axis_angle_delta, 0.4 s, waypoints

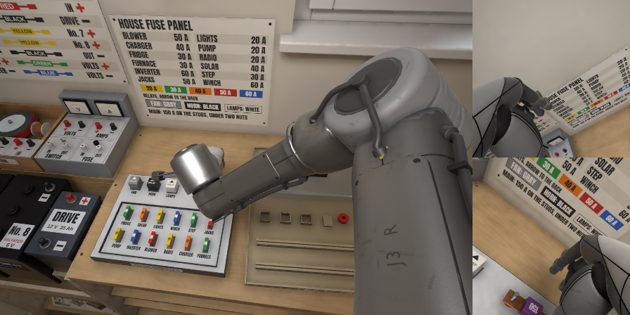R 698 -86 104, 4 -1 -100, 100 -7 5, 58, tips 10 1 135, 21 101 137, 6 49 101, -11 43 71. L 688 70 619, 0 0 -100, -100 0 0, 104, tips 9 10 133, 25 -112 135, 7 -113 135, -11 -113 131. Base. Camera 257 -187 711, 65 4 -76, 2 -100 -3

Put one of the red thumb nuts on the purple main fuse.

right position: 0.0 0.0 0.0; gripper: 7.3; thumb: -0.2 -1.2 -0.2; index: -0.4 1.1 -0.3; middle: 0.1 -0.2 -2.1; ring: 0.0 0.0 -0.1
left position: 0.0 0.0 0.0
base: 0.0 0.0 0.0
